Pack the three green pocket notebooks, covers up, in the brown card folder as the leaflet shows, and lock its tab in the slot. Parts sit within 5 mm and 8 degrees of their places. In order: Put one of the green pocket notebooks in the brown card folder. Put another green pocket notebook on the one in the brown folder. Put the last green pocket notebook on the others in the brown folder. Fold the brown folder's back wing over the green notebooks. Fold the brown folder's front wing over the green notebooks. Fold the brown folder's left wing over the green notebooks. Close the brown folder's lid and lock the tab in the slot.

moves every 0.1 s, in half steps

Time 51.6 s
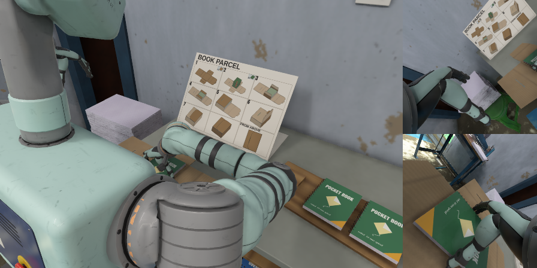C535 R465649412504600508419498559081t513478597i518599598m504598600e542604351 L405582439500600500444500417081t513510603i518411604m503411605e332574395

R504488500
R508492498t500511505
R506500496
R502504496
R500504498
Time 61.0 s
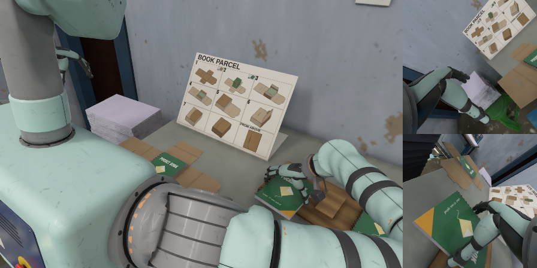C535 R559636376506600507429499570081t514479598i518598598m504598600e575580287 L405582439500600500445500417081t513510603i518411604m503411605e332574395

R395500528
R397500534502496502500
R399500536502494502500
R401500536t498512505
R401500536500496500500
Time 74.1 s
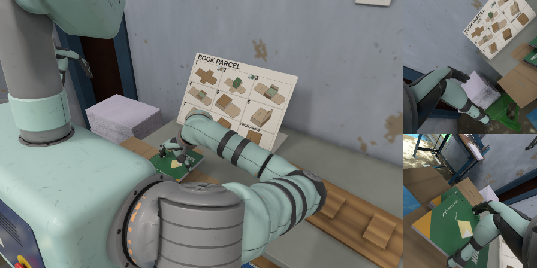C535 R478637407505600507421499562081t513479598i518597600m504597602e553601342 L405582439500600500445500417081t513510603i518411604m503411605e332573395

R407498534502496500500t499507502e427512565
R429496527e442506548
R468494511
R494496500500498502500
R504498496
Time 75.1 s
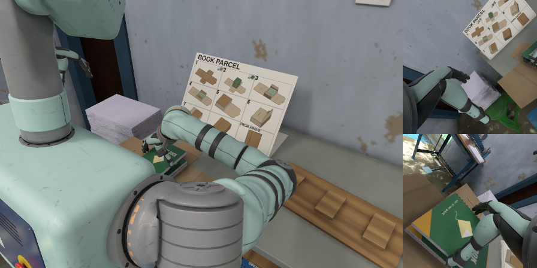C535 R466637412504600508420499560081t514479598i518597600m504597602e542603352 L405582439500600500445500417081t513510603i518411604m503411605e332574395

R504514496488498510500
R502516496
R502514498
R500508498500500500500t496506502i500488504
R500504496
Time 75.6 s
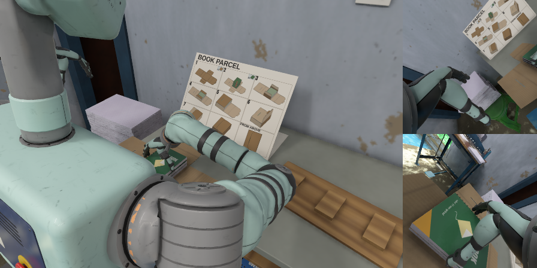C535 R466642412500600502419499559081t514479598i518597600m504597602e541605351 L405582439500600500444500417081t513510603i518411604m503411605e332574395

hold
hold
R500498498
hold
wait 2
Rt498503501i500494502m500494501
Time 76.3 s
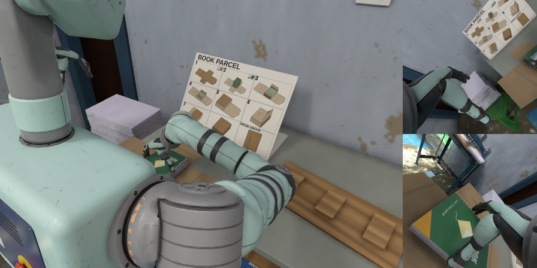C535 R466642412500600502419499559081t513479598i518597600m504597602e541605351 L405582439500600500444500417081t513510603i518411604m503411605e332574395

Rt501500500i500500501m500500501
Rt499499499i500501499m500501499
Rt499498499i500501499m500501499
Rt500497498i500501498m500501498
Rt499497498i500502498m500502498
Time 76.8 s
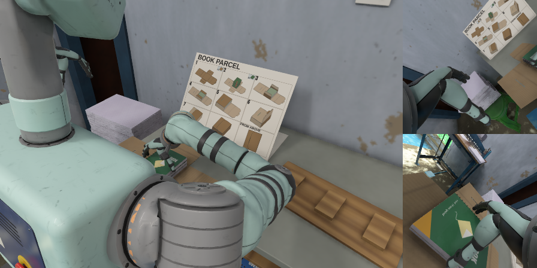C535 R466642412500600502419499559081t513477596i518600598m504600600e541605351 L405582439500600500444500417081t513510603i518411604m503411605e332574395

Rt500494495i500506495m500507494
Rt500496497m500506495
Rt500498498i500504497
hold
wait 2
R506464494500504502500
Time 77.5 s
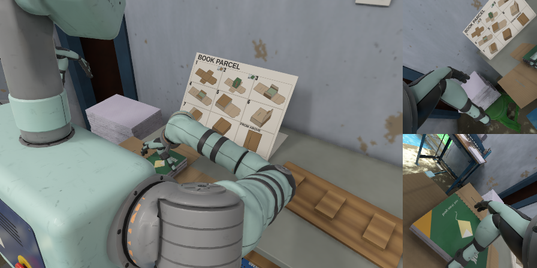C535 R466642412500600502419499559081t512473593i518605593m504606595e541605351 L405582439500600500444500417081t513510603i518411604m503411605e332574395

R512434492498508502500
R518442491498518506500
R524468489498528508500
R527480487498532510500
R529484487498534510500
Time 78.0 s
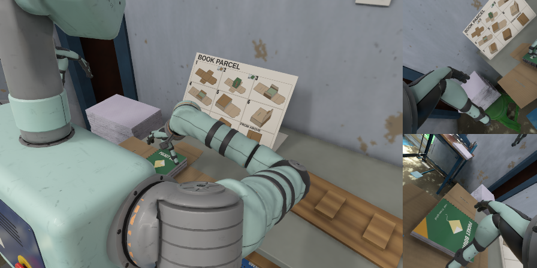C535 R472631410494600501433495574081t512473593i518606593m504606595e548601348 L405582439500600500444500417081t513510603i518411604m503411605e332574395

R531486485496534510500
R531486485496534510500
R531484487498534508500
R531484487498534508500
R531486485498534510500
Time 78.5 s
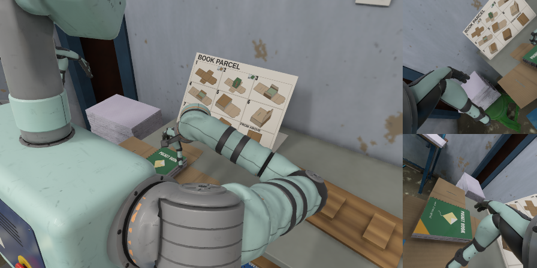C535 R480627406486599502461493592081t512473593i518606593m504606595e554601341 L405582439500600500444500417081t513510603i518411604m503411605e332574395

R531486485498534510500e513510474
R531486485496534510500
R531486485496532510500
R531484485498532508500
R531484485498534508500
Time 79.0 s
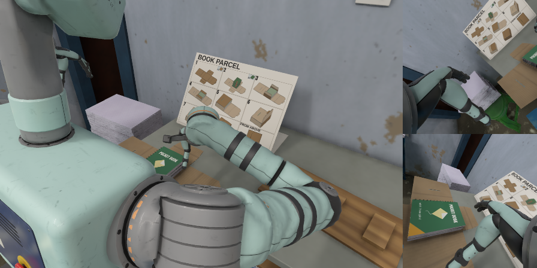C535 R488624403477597505493494600081t512473593i518606593m504606595e558602335 L405582439500600500444500417081t513510603i518411604m503411605e332574395

R531486485498534508500
R529486485498534510500
R529484485496534510500
R531484485496534508500
R531486485498534508500
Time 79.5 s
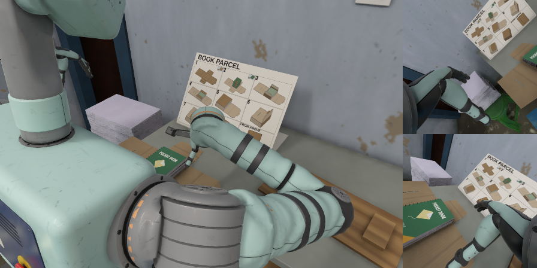C535 R496620400471595511527498596081t512473593i518606593m504606595e561601331 L405582439500600500444500417081t513510603i518411604m503411605e332574395

R527486487498530508500
R518490491498518506500
hold
hold
hold
hold
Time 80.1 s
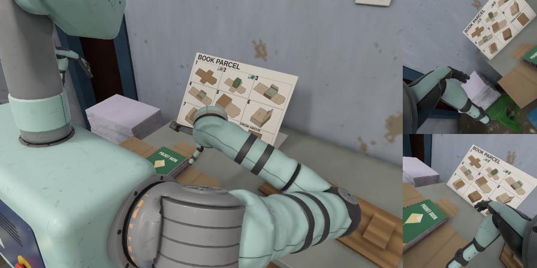C535 R500619398468594514541500591081t512473593i518606593m504606595e563600329 L405582439500600500444500417081t513510603i518411604m503411605e332574395

R500496496 L500494496
R500484496e502478500 L500484496e494472492
R498466496502500498500e502450496 L498468494e489442482
R498454496e500432492 L498454494e489428482
R500454496e500432488 L500452494e492430488
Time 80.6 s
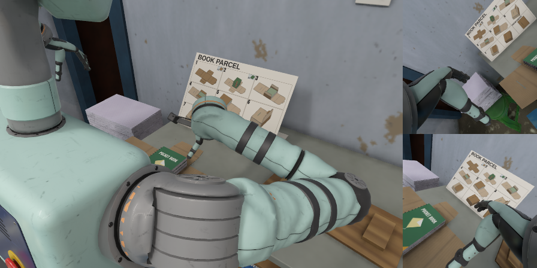C535 R499611398470594515540499591081t512473593i518606593m504606595e563590328 L405574439500600500444500417081t513510603i518411604m503411605e330563392

R502464496e498444488 L500462498e494440492
R502478498498500502500e498464492 L502478500e496460494
R502492500e500484498 L504492500
R502500500
hold
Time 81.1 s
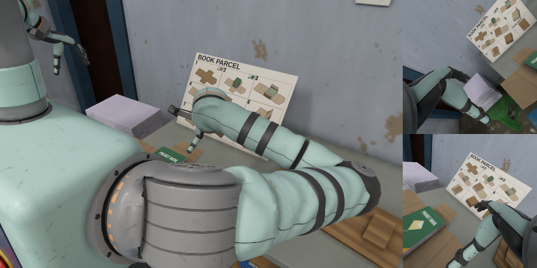C535 R500608398469594513540500591081t512473593i518606593m504606595e563581327 L405571439500600500444500417081t513510603i518411604m503411605e330554391

hold
hold
B499502498
B494512489
B488525475
